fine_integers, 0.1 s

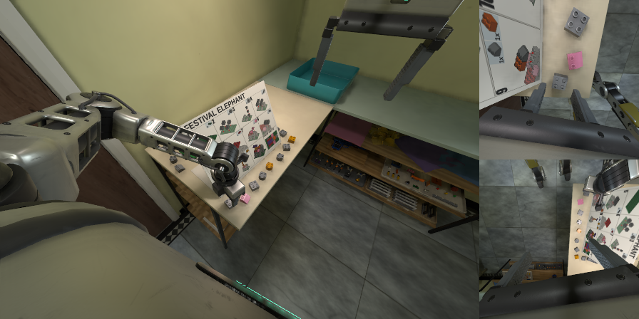R 444 -25 1219, 0 0 -100, 0 100 0, 110. L 326 174 841, 0 0 -100, -42 -91 0, 50. Base. Head 25 50. Camera 110 33 1348, 58 27 -77, 42 -91 0
44382,-2479,121921,4,-31416,0,11000,32604,17379,84058,-30670,6780,15,4969,0,0,0,4375,8735

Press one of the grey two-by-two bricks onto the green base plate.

44381,-2485,121908,3,-31416,0,11000,32602,17348,84072,-30708,6642,19,4968,3,-6,-2,4372,8727
